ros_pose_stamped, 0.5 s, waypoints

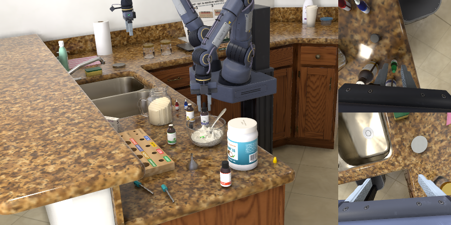R 357 -549 240, 0 0 -100, -17 -99 0, 110. L 353 373 50, 1 0 -100, -92 40 -1, 30. Base. Camera 1149 1941 732, -35 -86 -37, -91 40 -7
right_pose: {position: {x: 0.3570, y: -0.5491, z: 0.2398}, orientation: {x: 0.996, y: -0.085, z: -0.002, w: 0.002}}
right_gripper: {position: 0.1100}
left_pose: {position: {x: 0.3526, y: 0.3733, z: 0.0496}, orientation: {x: -0.549, y: 0.836, z: -0.001, w: 0.003}}
left_gripper: {position: 0.0296}
base: {forward: 0.0000, left: 0.0000, turn_left: 0.000}

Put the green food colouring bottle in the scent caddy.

right_pose: {position: {x: 0.3572, y: -0.5489, z: 0.2396}, orientation: {x: 0.996, y: -0.085, z: -0.002, w: 0.002}}
left_pose: {position: {x: 0.3539, y: 0.3754, z: 0.0488}, orientation: {x: -0.632, y: 0.768, z: -0.063, w: -0.080}}
base: {forward: 0.0000, left: -0.0002, turn_left: 0.000}
